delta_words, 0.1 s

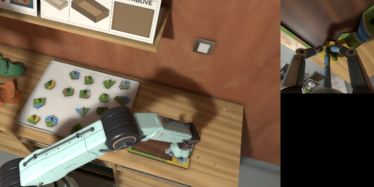R 223 1157 369, -1 100 0, 100 1 -5, 24, tips 0 -20 146, 18 10 146, -17 10 146. Base. Camera 1200, 4 85 52, 100 -4 0

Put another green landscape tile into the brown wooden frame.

R right 0 open 7t500497501i503502500m497502501 B500500500
